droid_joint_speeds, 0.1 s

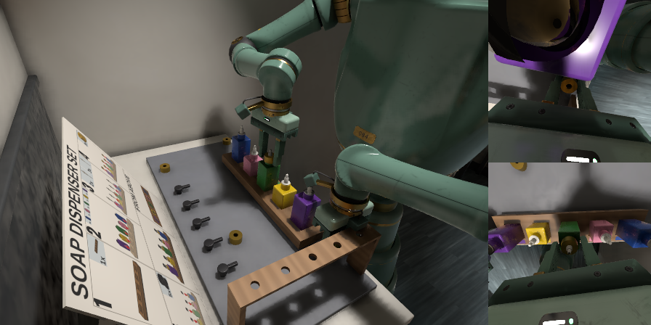R joints 56 33 -77 120 101 -120 111, 334 -108 137, 0 0 -100, 19 -98 0, 40. L joints 50 34 -89 111 -162 98 140, 310 120 28, 0 0 -100, -100 0 0, 29. Torso joints 452. Base. Camera 687 368 493, -42 -73 -54, -88 48 4

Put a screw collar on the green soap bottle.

[-0.11, -0.01, 0.11, 0.02, -0.01, -0.11, -1.97, 0.63, 0.00, 0.00, 0.00, 0.00, -0.01, 0.00, 0.00, 1.00, 0.001, 0.000, 0.000, 0.00]
